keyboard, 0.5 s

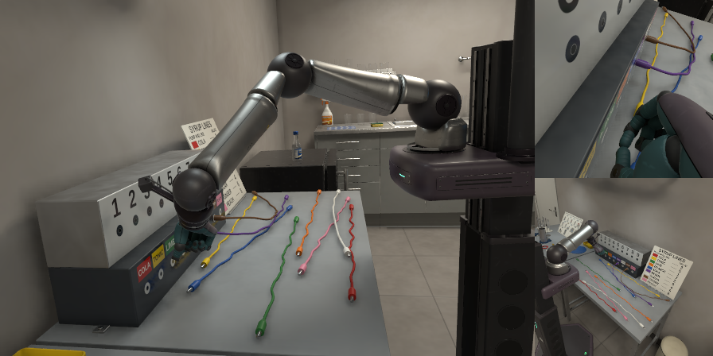R -217 344 816, -40 91 8, 19 0 98, 0, tips 18 37 106, 19 51 108, 7 43 74, -10 40 66, -22 39 60. Base. Camera 416, -1 21 98, 100 7 0

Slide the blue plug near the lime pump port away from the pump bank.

> d15 f62 s4 l1 thumb 1 8 -5 index 2 -7 -4 middle 0 0 -1 ring 0 1 -2 little 1 0 -2
